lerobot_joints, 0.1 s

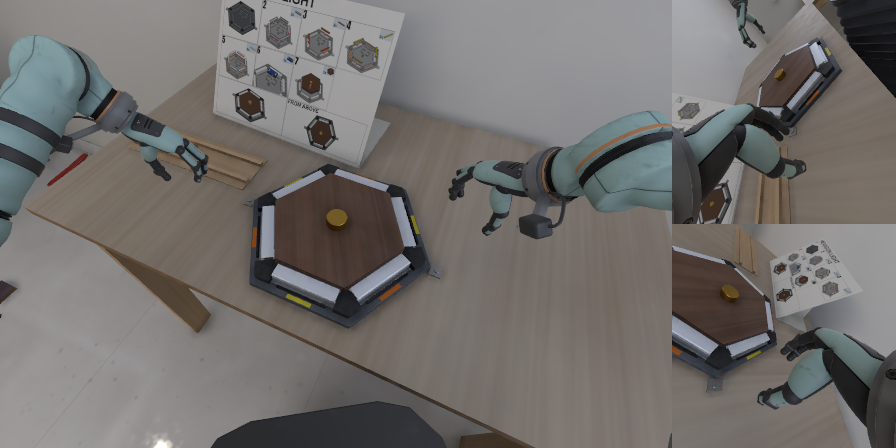R joints 48 99 -41 141 82 -62 69, 405 -262 134, 2 0 -100, 95 31 2, 59, tips 13 4 105, 18 75 105, 3 76 105. L joints 64 41 -26 67 130 -117 -29, 569 195 99, 0 0 -100, 12 99 0, 41, tips 13 -12 105, 17 -66 105, 3 -67 105. Torso joints 233. Base. Head -8 46. Camera 143 -12 498, 58 -10 -81, -14 -99 2
{"right_j1.pos": 47.9, "right_j2.pos": 99.0, "right_j3.pos": -40.6, "right_j4.pos": 140.9, "right_j5.pos": 81.7, "right_j6.pos": -62.3, "right_j7.pos": 69.1, "right_grip.pos": 74, "right_thumb_x.pos": 13.0, "right_thumb_y.pos": 3.7, "right_thumb_z.pos": 104.6, "right_index_x.pos": 17.7, "right_index_y.pos": 75.5, "right_index_z.pos": 105.0, "right_middle_x.pos": 2.9, "right_middle_y.pos": 75.8, "right_middle_z.pos": 105.2, "left_j1.pos": 63.9, "left_j2.pos": 40.9, "left_j3.pos": -26.2, "left_j4.pos": 66.5, "left_j5.pos": 130.4, "left_j6.pos": -116.9, "left_j7.pos": -28.6, "left_grip.pos": 51, "left_thumb_x.pos": 12.7, "left_thumb_y.pos": -12.4, "left_thumb_z.pos": 104.6, "left_index_x.pos": 17.4, "left_index_y.pos": -66.2, "left_index_z.pos": 105.0, "left_middle_x.pos": 3.1, "left_middle_y.pos": -66.7, "left_middle_z.pos": 104.9, "t1.pos": 232.6, "forward.pos": 0.0, "left.pos": 0.0, "turn_left.pos": 0.0, "pan.pos": -8.0, "tilt.pos": 45.9}

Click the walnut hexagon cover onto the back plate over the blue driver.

{"right_j1.pos": 43.2, "right_j2.pos": 108.8, "right_j3.pos": -40.3, "right_j4.pos": 142.2, "right_j5.pos": 78.5, "right_j6.pos": -54.5, "right_j7.pos": 72.3, "right_grip.pos": 74, "right_thumb_x.pos": 13.1, "right_thumb_y.pos": 3.4, "right_thumb_z.pos": 104.5, "right_index_x.pos": 17.6, "right_index_y.pos": 75.6, "right_index_z.pos": 105.0, "right_middle_x.pos": 2.9, "right_middle_y.pos": 76.0, "right_middle_z.pos": 105.2, "left_j1.pos": 63.9, "left_j2.pos": 40.9, "left_j3.pos": -26.2, "left_j4.pos": 66.4, "left_j5.pos": 130.3, "left_j6.pos": -116.9, "left_j7.pos": -28.7, "left_grip.pos": 51, "left_thumb_x.pos": 12.6, "left_thumb_y.pos": -11.6, "left_thumb_z.pos": 103.8, "left_index_x.pos": 17.4, "left_index_y.pos": -66.2, "left_index_z.pos": 105.1, "left_middle_x.pos": 3.1, "left_middle_y.pos": -66.7, "left_middle_z.pos": 104.8, "t1.pos": 232.6, "forward.pos": 0.0, "left.pos": 0.0, "turn_left.pos": 0.0, "pan.pos": -8.0, "tilt.pos": 45.9}
